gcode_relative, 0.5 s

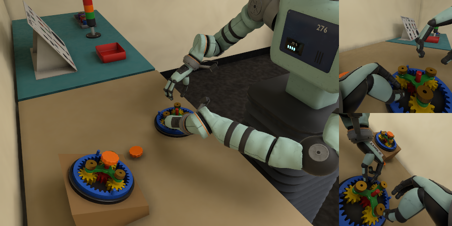R 386 -233 95, 13 2 -99, 99 9 13, 35, tips 13 15 104, 18 63 105, 3 63 105. L 430 -154 36, -39 -57 -73, -83 56 0, 2, tips 13 -29 104, 13 -50 106, 5 -36 62. Base. Camera 765 490 620, -35 -72 -60, -90 44 0

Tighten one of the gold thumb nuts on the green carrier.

T1 G91 G1 X-1.6 Y2.0 Z0.5
T2 G91 G1 X-0.4 Y-0.2 Z-0.1 A0.0 B0.0 C0.0 S2.3
